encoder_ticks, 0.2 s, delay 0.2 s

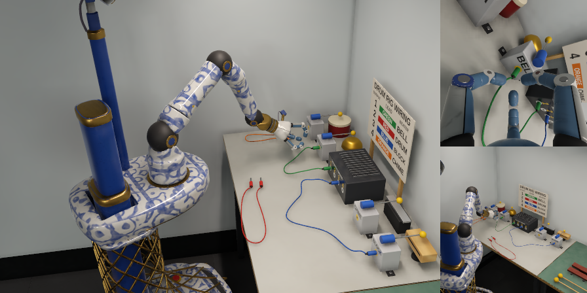R joints -11 51 -2 107 48 -39 42, 686 -19 81, 76 -36 -54, -13 -90 42, 28, tips 0 -22 132, 19 11 133, -19 11 133. Torso joints 536. Base. Camera -485 -1413 1188, 41 75 -53, 86 -51 -6
1922,2626,2023,3264,2590,1599,2525,28,0,-22,132,19,11,133,-19,11,133,536,0,0,2048

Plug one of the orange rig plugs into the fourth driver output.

1803,2608,2034,3191,2957,1660,2263,28,0,-22,132,19,11,132,-19,11,133,536,0,0,2048
